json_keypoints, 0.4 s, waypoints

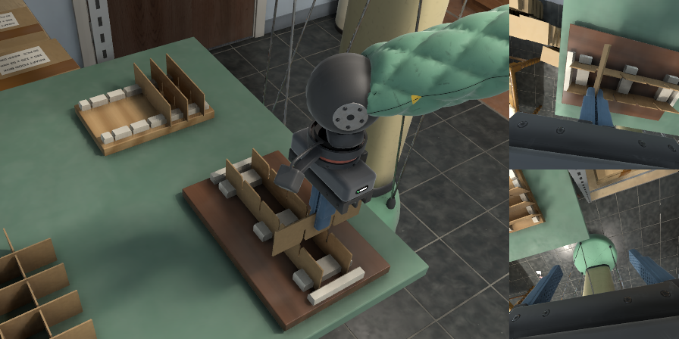R 420 -81 239, 0 0 -100, 0 -100 0, 110. L 526 590 112, 0 0 -100, 5 -100 0, 1. Camera 887 974 696, -39 -60 -70, -87 50 6
{"right": {"points": [420.1, -81.2, 359.1, 419.9, -16.4, 239.0, 419.9, -146.4, 239.2]}, "left": {"points": [525.7, 590.1, 232.4, 526.2, 579.2, 112.4, 525.0, 600.4, 112.4]}}

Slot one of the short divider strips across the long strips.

{"right": {"points": [419.8, -81.5, 359.2, 419.7, -16.6, 239.1, 419.7, -146.6, 239.2]}, "left": {"points": [526.5, 590.8, 229.0, 526.9, 580.3, 109.1, 525.7, 600.4, 109.0]}}
